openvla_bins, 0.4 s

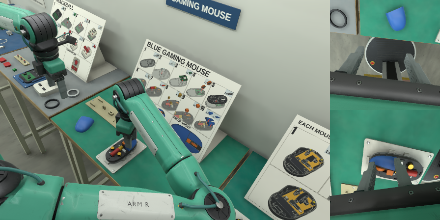R -116 104 800, -7 74 67, -32 62 -72, 34. L -361 -72 781, -7 74 67, 71 51 -49, 77. Camera 1478, 7 -74 -67

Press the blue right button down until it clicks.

128 128 128 128 128 128 66 128 128 128 128 128 128 179
